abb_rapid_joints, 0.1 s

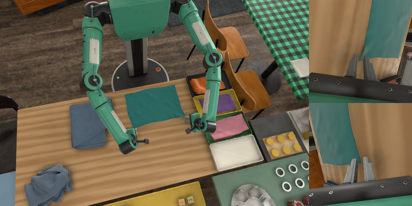R joints 82 15 -118 39 -43 93 -68, 665 -171 36, -56 28 -78, 81 -1 -59, 14. L joints 77 15 -102 37 -57 97 -66, 668 161 37, -57 -27 -78, -81 1 58, 14. Torso joints 656. Base. Camera 1044 -190 1293, -39 13 -91, 25 97 3
T_ROB_R: MoveAbsJ [81.8,15.1,-117.7,39.2,-43.2,92.8,-67.9], vmax, fine, tool0;
T_ROB_R: g_MoveTo 13.9;
T_ROB_L: MoveAbsJ [77.0,15.0,-102.1,37.4,-57.5,97.5,-65.6], vmax, fine, tool0;
T_ROB_L: g_MoveTo 13.9;
Set_torso [656.4];
Set_base [0.0,0.0,0.0];

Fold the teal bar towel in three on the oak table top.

T_ROB_R: MoveAbsJ [83.6,16.3,-117.6,41.8,-44.4,89.5,-67.6], vmax, fine, tool0;
T_ROB_L: MoveAbsJ [78.4,16.2,-101.9,40.1,-58.6,94.3,-65.2], vmax, fine, tool0;
